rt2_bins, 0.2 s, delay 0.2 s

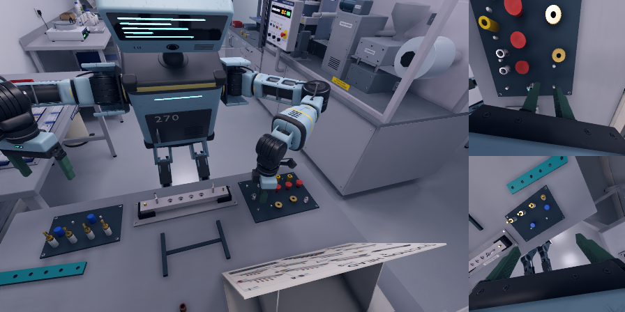R 386 -381 212, 0 0 -100, -35 -94 -1, 110. L 493 225 60, 0 1 -100, 97 -26 0, 28. Base. Camera 947 -57 657, -73 27 -63, 30 95 6

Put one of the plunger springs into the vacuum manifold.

0 128 128 128 128 128 128 0 122 126 128 126 127 128 190 128 128 128
